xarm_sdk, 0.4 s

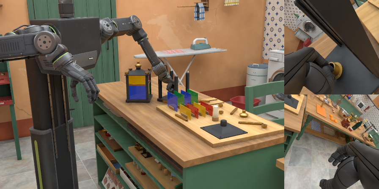R 417 -340 302, 0 0 -100, 94 34 0, 40, tips 13 13 104, 18 66 105, 3 66 106, -10 66 102, -23 68 92. L 246 660 46, -1 1 -100, -32 -95 0, 0, tips 18 -37 68, 13 -47 106, 5 -37 63, -8 -34 55, -19 -33 50. Base. Camera 1060 -1077 572, -49 83 -26, 86 50 -3
right.set_servo_cartesian([416.8, -340.3, 301.9, -179.9, 0.2, 110.1])
right.set_gripper_position(424)
right.move_thumb(12.6, 13.0, 104.2)
right.move_index(17.6, 65.7, 105.4)
right.move_middle(3.4, 66.0, 105.8)
right.move_ring(-10.4, 66.1, 102.3)
right.move_little(-23.2, 67.8, 91.9)
left.set_servo_cartesian([245.9, 660.2, 45.7, -179.9, 0.8, -18.5])
left.set_gripper_position(0)
left.move_thumb(18.1, -37.1, 67.7)
left.move_index(13.3, -47.1, 106.5)
left.move_middle(4.8, -36.6, 62.8)
left.move_ring(-8.4, -33.9, 55.4)
left.move_little(-18.5, -32.7, 50.1)
base.move(0.0, 0.0, 0.0)

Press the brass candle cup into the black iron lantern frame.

right.set_servo_cartesian([416.3, -341.6, 301.6, -179.9, 0.1, 110.1])
right.set_gripper_position(426)
right.move_thumb(12.7, 13.0, 104.1)
right.move_index(17.6, 65.9, 105.3)
right.move_middle(3.4, 65.9, 105.8)
right.move_ring(-10.5, 66.8, 102.2)
right.move_little(-23.0, 67.5, 91.9)
left.set_servo_cartesian([246.3, 658.3, 50.2, -180.4, 0.7, -18.7])
left.move_thumb(18.5, -36.6, 67.3)
left.move_index(19.5, -18.6, 93.1)
left.move_middle(4.8, -36.6, 62.7)
left.move_ring(-8.3, -33.4, 55.6)
base.move(-0.1, 0.0, 0.0)
